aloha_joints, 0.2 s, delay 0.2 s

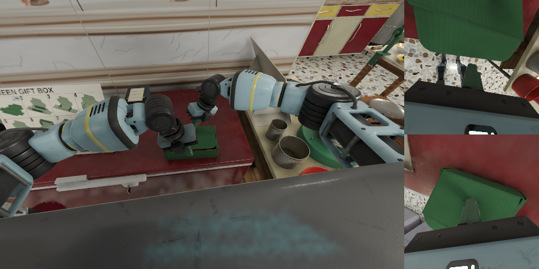R joints 87 21 -93 73 96 -62 26, 525 -36 113, 0 38 -93, 39 -85 -35, 0. L joints 78 23 -81 108 73 -80 79, 376 -5 148, 1 -28 -96, -7 -96 28, 0. Torso joints 513. Base. Head -8 52. Camera 93 -11 608, 61 -9 -79, -14 -99 0
[1.358, 0.399, -1.416, 1.890, 1.279, -1.399, 1.381, 0.00, 1.513, 0.359, -1.625, 1.282, 1.671, -1.088, 0.454, 0.00, 0.513, 0.000, 0.000, 0.000, -0.142, 0.909]

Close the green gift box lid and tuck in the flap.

[1.313, 0.367, -1.381, 1.709, 1.469, -1.419, 1.237, 0.00, 1.513, 0.359, -1.627, 1.282, 1.670, -1.087, 0.456, 0.00, 0.512, 0.000, 0.000, 0.000, -0.142, 0.908]
